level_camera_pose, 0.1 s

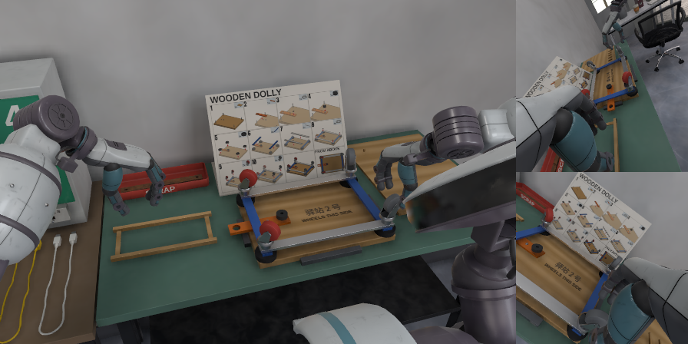R 315 626 804, 0 100 0, -33 0 94, 56, tips 21 20 153, 30 97 154, 6 96 154. L -273 558 701, 0 100 0, -83 0 -56, 42, tips 21 -27 153, 29 -90 155, 5 -89 155. Base. Camera 771, -1 57 82, 100 3 0
R579656451500600500467500594056t500500500i500500500m500500500 L432639425500600500417500444042t500500500i500500500m500500500 B500500500

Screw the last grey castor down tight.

R578652451500600500467500594059t500498500i500501500m500501500 Li500500499
